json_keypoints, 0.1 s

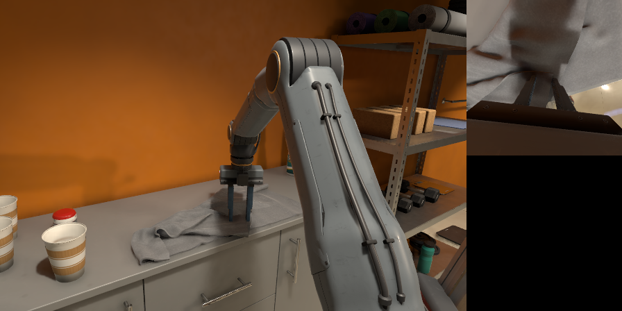R 325 -616 883, 0 0 -100, -96 -28 0, 44. Camera 190 274 1349, 17 -94 -28, -98 -19 3
{"arm": {"points": [325.0, -616.1, 1003.2, 355.9, -606.9, 883.4, 294.8, -625.0, 883.1]}}

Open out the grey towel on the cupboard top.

{"arm": {"points": [325.1, -616.2, 1002.0, 354.4, -607.4, 882.1, 296.2, -624.5, 881.9]}}
